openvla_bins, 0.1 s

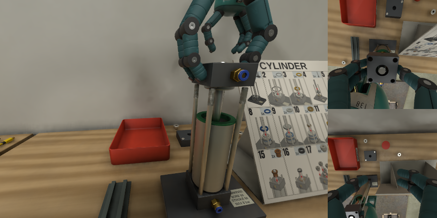R 176 -171 361, -1 95 30, 99 -4 16, 60, tips 0 -39 137, 12 38 139, -12 38 139. L 80 -55 175, 0 96 29, 99 -5 16, 54, tips 0 35 145, 12 -36 146, -12 -36 146. Base. Head -9 17. Camera 241, 0 -96 -30

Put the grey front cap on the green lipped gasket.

128 128 128 128 128 128 122 128 128 128 128 128 128 128 128 128 128 130 128 128 128 128 79 128 128 128 128 128 128 128 128 128 128 128 128 128 128
